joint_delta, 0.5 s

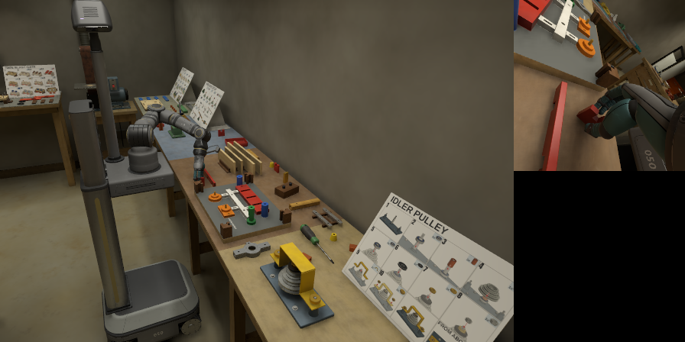R joints -71 82 -83 135 54 65 73, 291 -117 31, 0 0 -100, -58 -82 0, 28, tips 13 19 105, 18 60 105, 4 60 105. Torso joints 582. Base. Camera -92 -1558 765, 39 82 -42, 91 -42 2

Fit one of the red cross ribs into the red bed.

R501500502500502498500488t500507500i500495500m500493500 B500500500
